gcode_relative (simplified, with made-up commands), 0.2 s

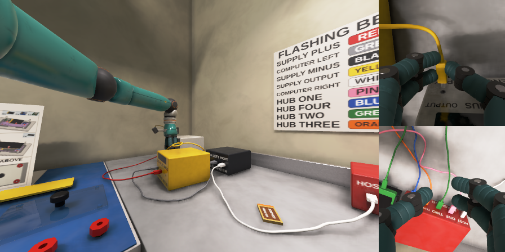R 447 -194 214, 0 0 -100, -21 98 0, 21, tips 0 -19 146, 12 19 147, -12 19 147. L 588 465 52, -7 -7 -99, 40 91 -9, 4, tips 0 11 145, 12 -9 146, -12 -11 146. Base. Head 36 0. Camera 172 53 189, 81 59 0, 59 -81 0

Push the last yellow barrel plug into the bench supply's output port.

T1 G91 G1 X0.0 Y0.0 Z0.0 A0.0 B0.0 C0.0 S21.5
T2 G91 G1 X2.2 Y-1.6 Z-2.3 A-0.6 B0.1 C0.2 S0.0
